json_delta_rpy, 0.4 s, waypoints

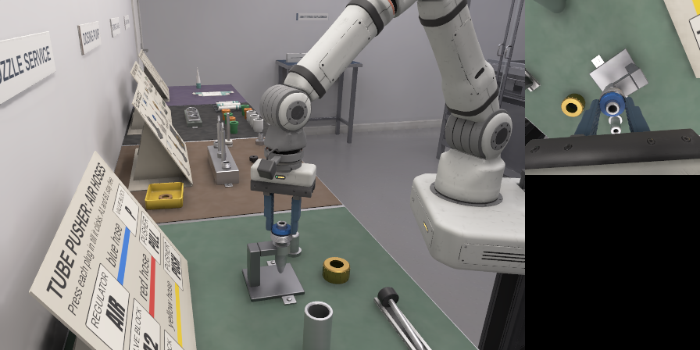R 488 316 129, 0 0 -100, 99 -13 0, 36. Base. Camera 425 1010 508, 13 -92 -37, -99 -14 0

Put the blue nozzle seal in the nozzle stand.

{"arm": {"position": {"x": 0.1, "y": 0.1, "z": 0.1}, "rotation": {"roll": -0.1, "pitch": -0.2, "yaw": 0.4}, "grip": 0.46}, "base": {"forward": -0.4, "left": 0.0, "turn_left": 0.0}}
